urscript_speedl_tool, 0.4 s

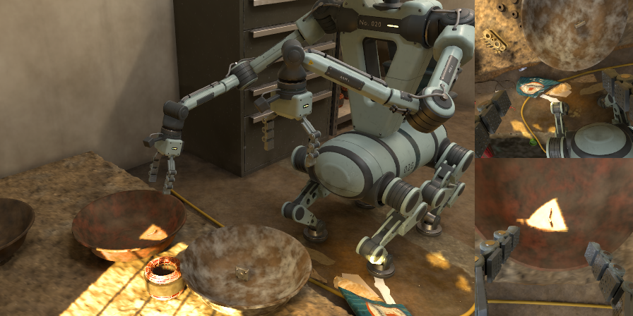R -257 698 1299, -26 95 -17, -56 0 83, 89. L 115 462 989, 0 100 0, -68 0 73, 116. Camera 1025, -1 42 91, 100 1 0

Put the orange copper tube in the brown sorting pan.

speedl(in_tool([-0.042, 0.032, -0.142, 0.02, -0.31, -0.13]), a=5) # right
rq_move(1) # right
speedl(in_tool([0.000, 0.000, 0.000, 0.00, 0.00, 0.00]), a=5) # left
rq_move(0) # left
